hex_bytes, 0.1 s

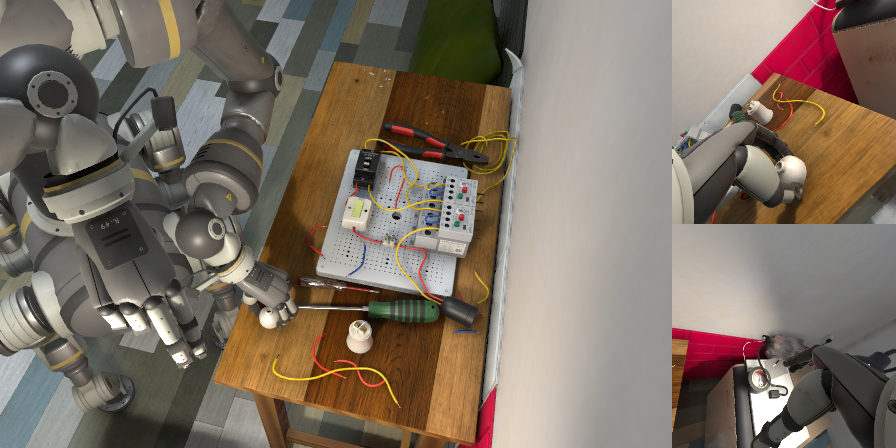R -149 461 242, 0 100 0, 52 0 -86, 81, tips 13 -11 103, 20 89 104, 5 90 105, -8 34 56, -18 33 50. L -109 869 443, 0 100 0, -95 0 32, 28, tips 13 -16 105, 20 -57 106, 5 -57 106, -9 -34 52, -18 -34 47. Camera 1445, 0 81 59, 100 0 0

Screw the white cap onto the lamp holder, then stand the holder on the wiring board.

8008008008008008000008008008008008008008008008008008008008008008007FF7D47358007FF79DD52800800800800800800800800800800800800800800800
